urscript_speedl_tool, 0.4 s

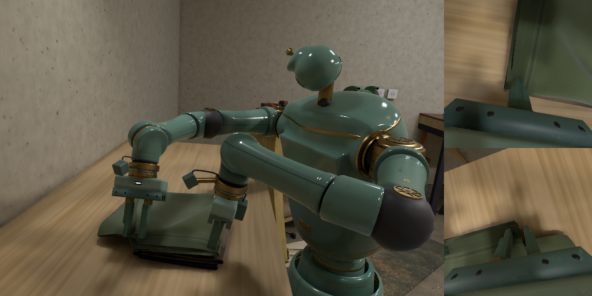R -172 375 624, -5 90 -42, -99 0 13, 24. L 2 380 608, -21 98 3, 12 -1 99, 0. Base. Camera 1231, 1 27 96, 100 -6 0

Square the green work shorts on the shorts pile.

speedl(in_tool([0.003, 0.003, -0.011, 0.00, 0.00, 0.00]), a=5) # right
rq_move(200) # right
speedl(in_tool([0.002, 0.000, -0.011, 0.00, 0.01, 0.00]), a=5) # left
rq_move(255) # left
set_base([0.000, 0.000, 0.000])
